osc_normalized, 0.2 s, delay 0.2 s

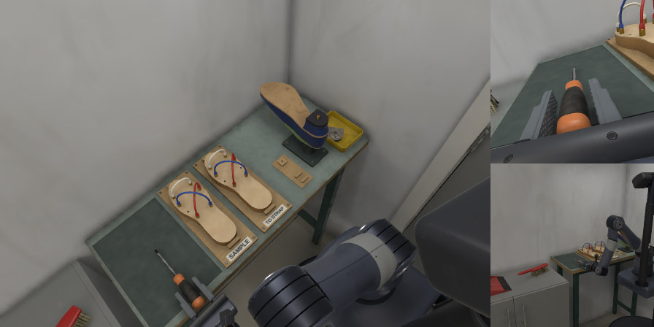R 340 360 31, 100 -2 -5, -2 -100 0, 42. Base. Camera 56 363 884, 43 -35 -83, -70 -71 -7

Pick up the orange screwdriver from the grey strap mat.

[0.004, 0.002, -0.029, -0.002, 0.000, -0.007, 0.24, 0.000, 0.000, 0.000]
